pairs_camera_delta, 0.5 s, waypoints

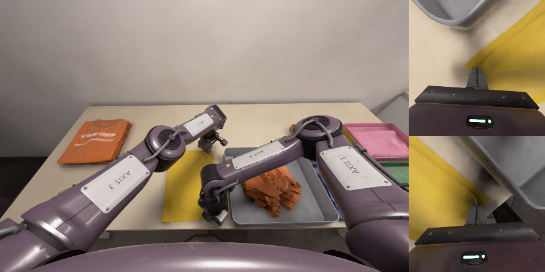R 32 326 605, 1 64 77, 74 51 -44, 2. L 22 82 806, 1 63 77, -67 58 -47, 2. Base. Head 0 50. Camera 697, -1 -64 -77

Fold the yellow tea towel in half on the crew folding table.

R: position x=-1 y=-1 z=+0 grip=-2 | L: position x=+0 y=+1 z=+0 rotation rx=+0.4 ry=+0.3 rz=-0.3 grip=-2
